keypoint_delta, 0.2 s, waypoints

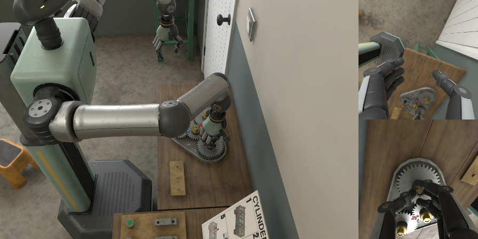R 123 1033 710, -6 100 -4, -87 -7 -49, 13, tips 0 -13 143, 23 1 141, 0 18 147, -23 1 142. L -58 901 1116, 0 100 0, 94 0 33, 60, tips 0 40 145, 23 -38 147, 0 -38 147, -23 -38 147. Base. Camera 1093, -1 78 62, 100 1 0

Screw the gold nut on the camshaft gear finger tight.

R500501496489499491507500521t500519491i500500500m500481493r500500500 L500500500495500499504500500t500500500i500500499m500500500r500500500 B500500500
